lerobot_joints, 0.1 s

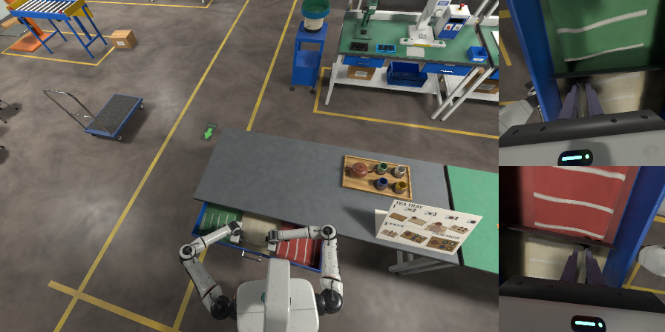R joints 82 17 -107 102 -103 70 13, 385 -18 710, 1 5 -100, -96 27 0, 20. L joints 85 41 -110 98 -95 66 -48, 448 190 708, -2 -5 -100, 96 -27 0, 20. Torso joints 284. Base. Camera 70 21 2284, 52 4 -85, -5 -100 -8
{"right_j1.pos": 81.9, "right_j2.pos": 17.3, "right_j3.pos": -106.8, "right_j4.pos": 101.5, "right_j5.pos": -102.6, "right_j6.pos": 70.1, "right_j7.pos": 13.2, "right_grip.pos": 15, "left_j1.pos": 85.2, "left_j2.pos": 41.2, "left_j3.pos": -109.7, "left_j4.pos": 98.4, "left_j5.pos": -94.9, "left_j6.pos": 66.1, "left_j7.pos": -47.6, "left_grip.pos": 15, "t1.pos": 283.8, "forward.pos": 0.0, "left.pos": 0.0, "turn_left.pos": 0.0}

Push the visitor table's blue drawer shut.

{"right_j1.pos": 82.0, "right_j2.pos": 17.4, "right_j3.pos": -106.7, "right_j4.pos": 101.9, "right_j5.pos": -102.6, "right_j6.pos": 70.2, "right_j7.pos": 13.4, "right_grip.pos": 15, "left_j1.pos": 85.3, "left_j2.pos": 41.5, "left_j3.pos": -109.7, "left_j4.pos": 98.9, "left_j5.pos": -94.9, "left_j6.pos": 66.2, "left_j7.pos": -47.4, "left_grip.pos": 15, "t1.pos": 283.9, "forward.pos": 0.2, "left.pos": 0.0, "turn_left.pos": 0.0}
